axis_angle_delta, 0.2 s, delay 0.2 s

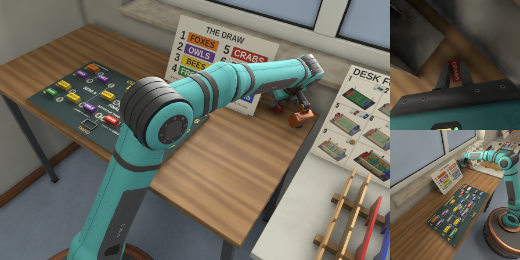R 929 5 829, 17 38 -91, 92 -40 0, 23. Camera 108 -400 1556, 49 51 -71, 72 -69 0

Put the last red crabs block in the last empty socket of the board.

position: -6.4 -2.8 3.2; rotation: 0.00 0.00 1.00 3.8; gripper: 0.0
